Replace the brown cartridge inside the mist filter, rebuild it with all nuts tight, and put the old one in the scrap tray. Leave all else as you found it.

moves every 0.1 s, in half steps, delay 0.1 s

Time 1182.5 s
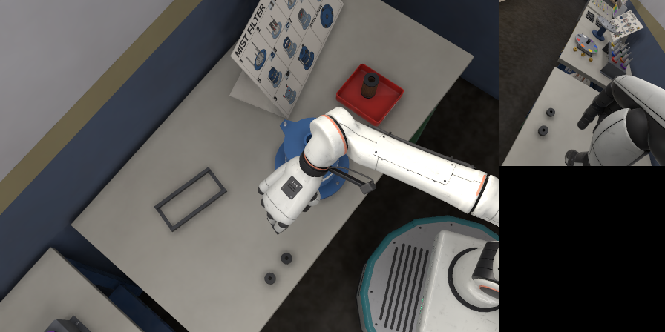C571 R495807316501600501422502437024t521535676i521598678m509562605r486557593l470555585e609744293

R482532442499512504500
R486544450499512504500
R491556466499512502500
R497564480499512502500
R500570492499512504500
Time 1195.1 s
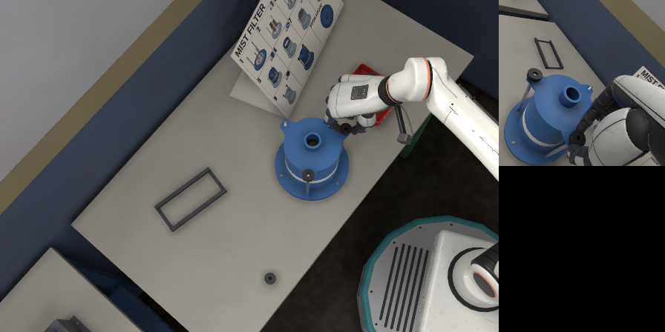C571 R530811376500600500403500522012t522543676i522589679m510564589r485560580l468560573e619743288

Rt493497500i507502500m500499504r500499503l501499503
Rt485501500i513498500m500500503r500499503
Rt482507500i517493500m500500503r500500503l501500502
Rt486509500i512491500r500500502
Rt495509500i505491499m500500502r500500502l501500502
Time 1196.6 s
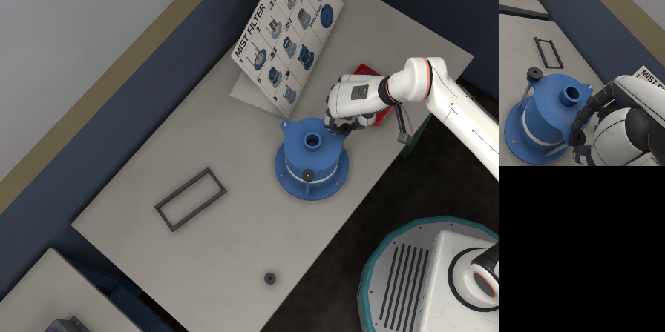C571 R530812376500600500403500522008t514546676i529588679m510563598r486559588l469558579e619743288

Rt509507498i495491498
Rt504498500i497500500
Rt502496500i499502500
Rt501495500i500503500
Rt496496500i504502500
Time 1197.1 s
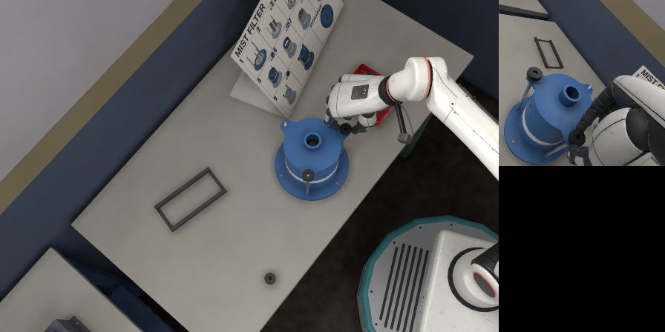C571 R530812376500600500403500522014t522542676i522591679m510563598r486559588l469558579e619743288

Rt488500500i510499500
Rt483505500i516495500
Rt483509500i515491500
Rt491509500i508491499
Rt500510499i500491498
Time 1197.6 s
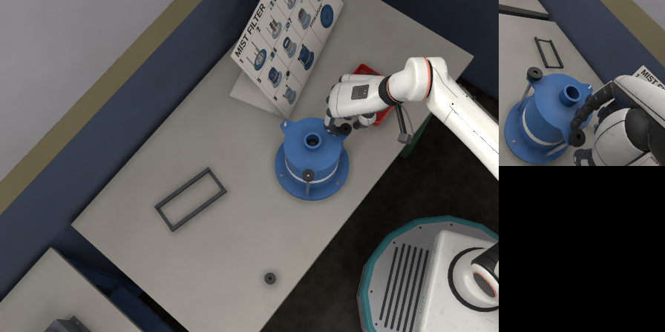C571 R530812376500600500403500522008t503546676i540586679m510563598r486559588l469558579e619743288

Rt506510499i495490498
Rt507509499i494490498
Rt507504500i495493498
Rt508503500i495493498
Rt510503499i494494497
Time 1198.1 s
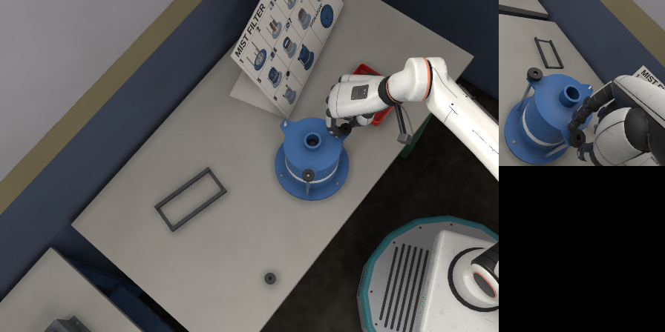C571 R530812376500600500403500522000t505552676i538583679m510563598r486559588l469558579e619743288

Rt511503499i493494497
Rt512503499i492494497
Rt513505498i492493497
Rt512506498i493492497
Rt510507498i494491497
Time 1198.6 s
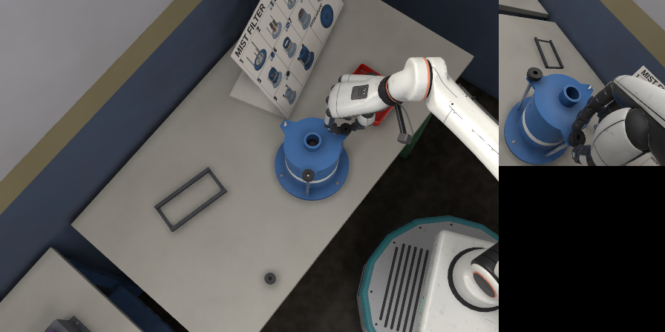C571 R530812376500600500403500522009t516546677i528589679m510563598r486559588l469558579e619743288

hold
Rt502497499i497501499
Rt501494499i499503499
Rt498495500i501503500
Rt492498500i508501500
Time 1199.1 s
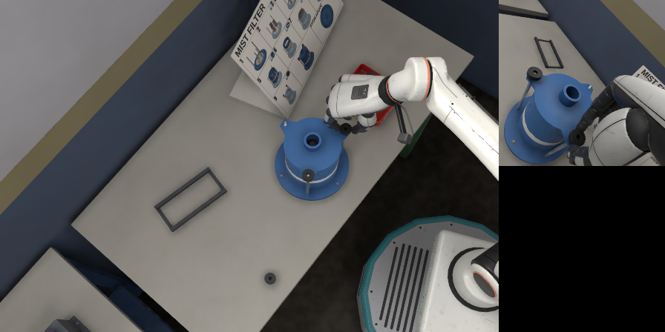C571 R530812376500600500403500522015t522541676i522592678m510563598r486559588l469558579e619743288

Rt485503500i515496500
Rt483508500i517492500
Rt487509500i511491500
Rt496509500i503491499
Rt504510499i497491498
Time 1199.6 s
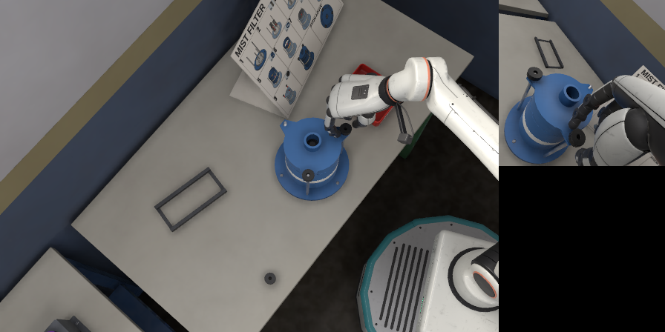C571 R530812376500600500403500522005t502547676i541585679m510563598r486559588l469558579e619743288

Rt508510499i495490498
Rt508505500i495492498
Ri495493498
Rt509503499i494494497
Rt510502499i493495497
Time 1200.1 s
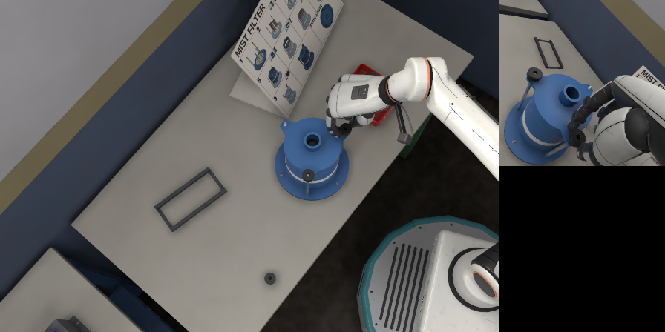C571 R530812376500600500403500522000t505552676i538583679m510563598r486559588l469558579e619743288

Rt512502498i492495497
Rt512504498i491494497
Rt513505498i492492497
Rt511507498i493491497
Rt509508498
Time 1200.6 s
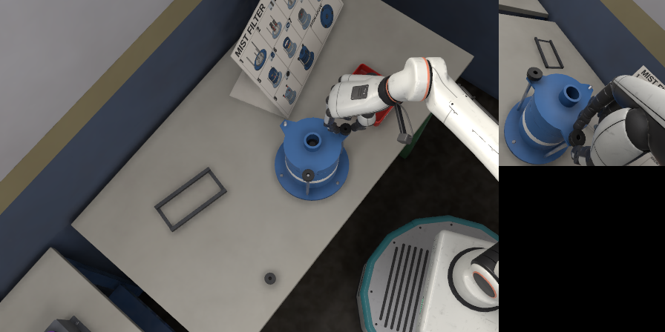C571 R530812376500600500403500522010t517545676i526590679m510563598r486559588l469558579e619743288

Rt503498500i497499500
Rt501495500i499503500
Ri500503500
Rt495497500i506501500
Rt487501500i512498500
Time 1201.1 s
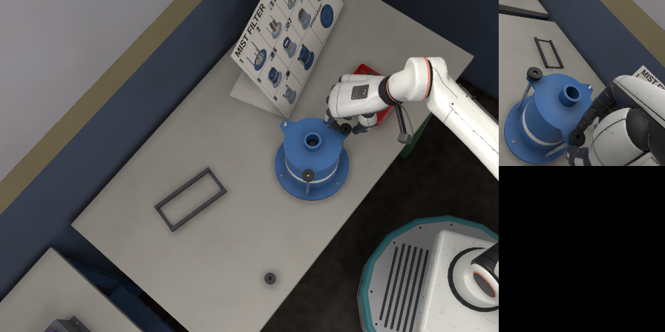C571 R530812376500600500403500522017t522540676i522593679m510563598r486559588l469558579e619743288

Rt482506500i516494500
Rt484509500i514492500
Rt493510500i507491499
Rt502510499i499491498
Rt507510499i495490498
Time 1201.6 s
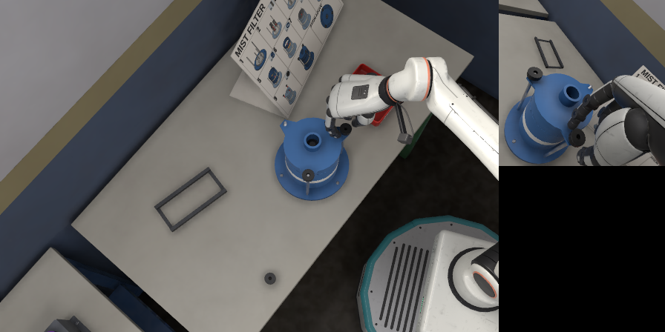C571 R530812376500600500403500522003t502549677i541584679m510563598r486559588l469558579e619743288

Rt508506499i494492498
Rt507504500i495493498
Rt508503500i495494498
R502500501t509503499i494494497
Rt511503499i493495497
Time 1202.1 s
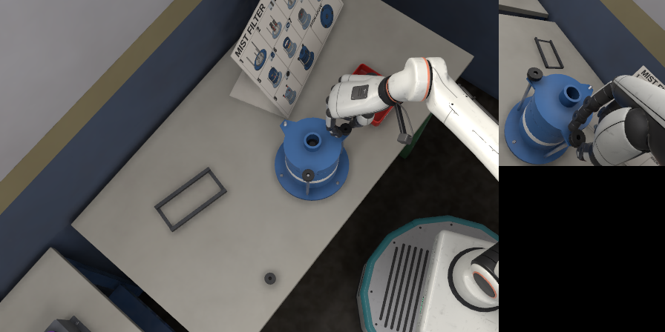C571 R530812376500600500403500522002t506551676i537584679m510563598r486559588l469558579e619743288

Rt512503498i492494497
Rt513504498i492493497
Rt512506498i492492497
Rt510508498i494491497
Rt505499500i496499500
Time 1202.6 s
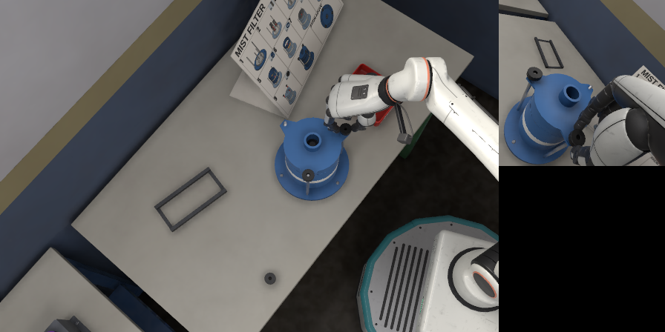C571 R530812376500600500403500522011t518544676i524590679m510563598r486559588l469558579e619743288

Rt502497500i499501500
Rt501495500i500503500
Rt498496499i503502499
Rt490499500i509499500
Rt484505500i516495500
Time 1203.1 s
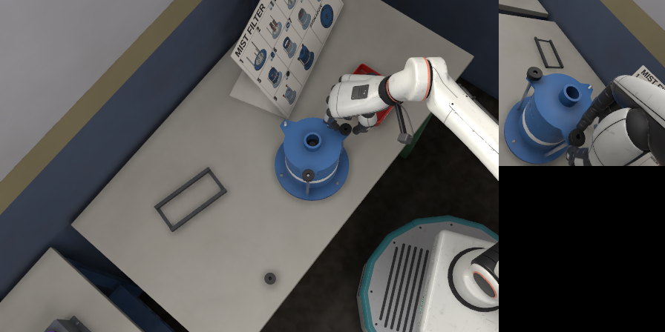C571 R530812376500600500403500522017t520540676i523593679m510563598r486559588l469558579e619743288

Rt483509500i516492500
Rt490510499i510491499
Rt498509500i501491499
Rt505509499i496491498
Rt507509499i494490498
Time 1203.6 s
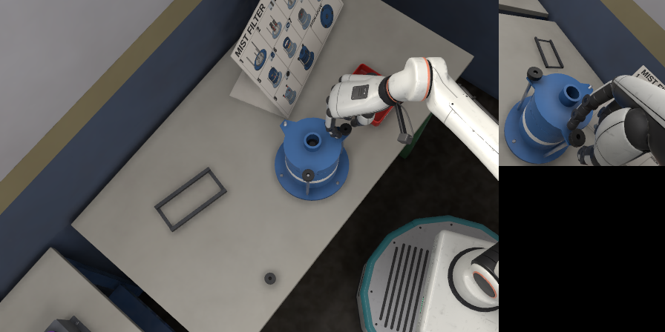C571 R530812376500600500403500522001t503551676i540583679m510563598r486559588l469558579e619743288

Rt507504500i495493498
Rt507503500i495494498
Rt509503500i495495498
Rt510503499i493495497
Rt511503498i492495497
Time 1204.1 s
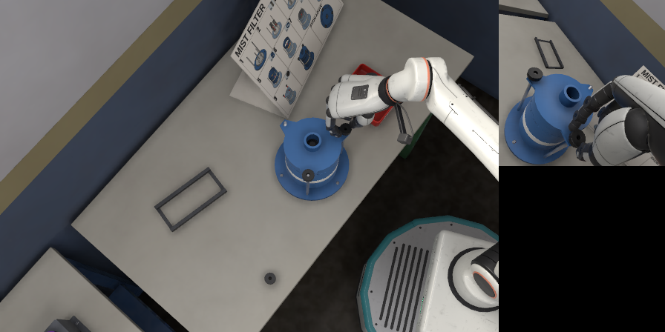C571 R530812376500600500403500522003t507550677i536585679m510563598r486559588l469558579e619743288

Rt513504498i492494497
Rt512505498i492492497
Rt511507498i494491498
Rt509508498
Rt504498500i498500500
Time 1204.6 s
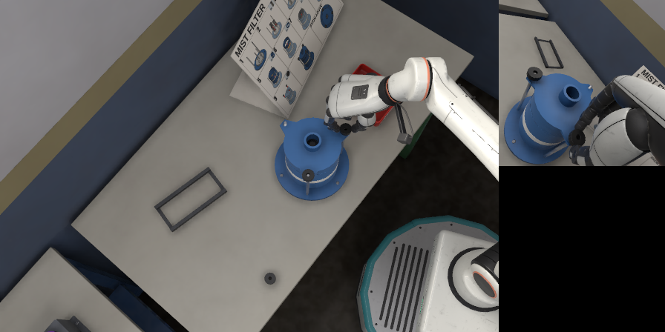C571 R530812376500600500403500522011t520544677i523590679m510563598r486559588l469558579e619743288

Rt501495499i499503499
Ri501503499
Rt493498499i506501499
Rt486502500i513497500
Rt482507500i517492500
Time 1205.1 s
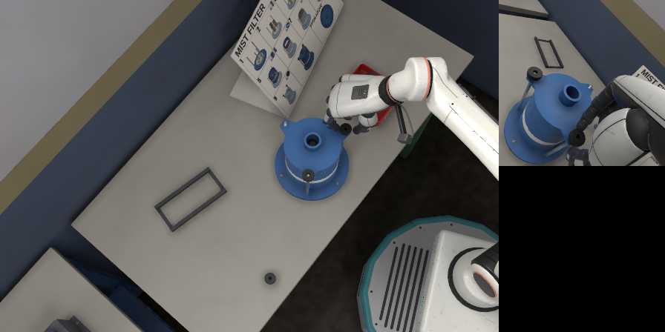C571 R530812376500600500403500522017t518540676i526593678m510563598r486559588l469558579e619743288

Rt486509501i513491500
Rt495509500i505491499
Rt503510500i497491499
Rt507510499i494490498
Rt508506500i495493499
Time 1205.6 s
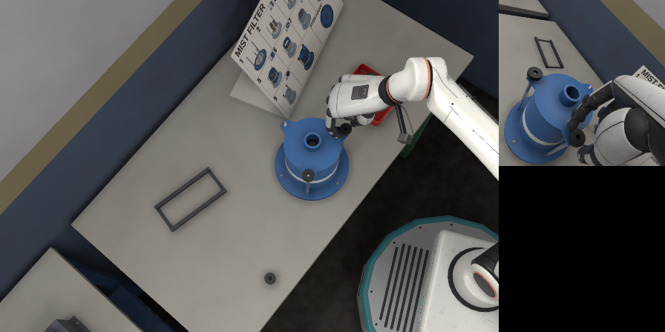C571 R530812376500600500403500522000t504552676i540582679m510563598r486559588l469558579e619743288

Rt508504500i496494498
R502500501t509503499i495494497
Rt509503499i493494497
Rt510503498i492494497
Rt511504498i492494497
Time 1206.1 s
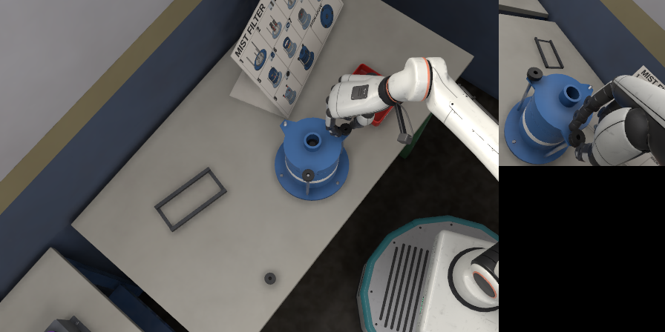C571 R530812376500600500403500522004t509549677i534586679m510563598r486559588l469558579e619743288

Rt512505498i493493497
Rt511506498i493492497
Rt509507498
Rt504499500i496499500
Rt502496500i499502500
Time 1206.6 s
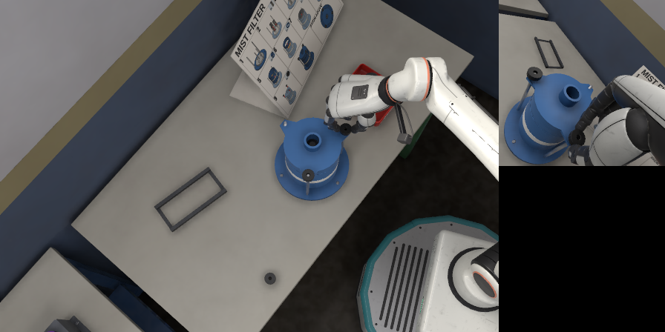C571 R530812376500600500403500522011t521544677i523589679m510563598r486559588l469558579e619743288

Rt501495500i500503500
Rt496496499i504502499
Rt489500500i511499500
Rt483506500i516495500
Rt483509500i515491500
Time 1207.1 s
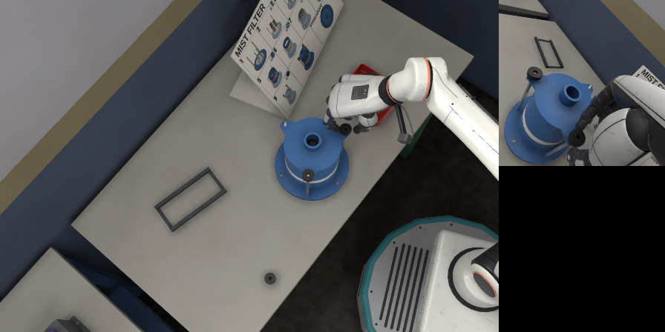C571 R530812376500600500403500522017t514540676i530592679m510563598r486559588l469558579e619743288

Rt491510499i508491499
Rt500509500i500491499
Rt507510499i495490498
Rt508509500i494490498
Rt508504500i495493498
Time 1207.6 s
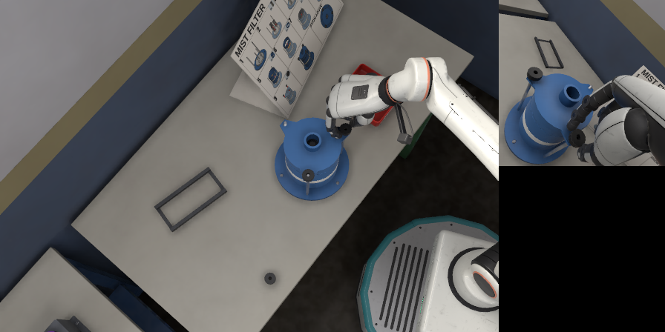C571 R530812376500600500403500522000t504552676i540582679m510563598r486559588l469558579e619743288

Ri494494498
Rt510503499i494494497
Rt511503498i493494497
Rt511504498i492494497
Rt512505498i492493497
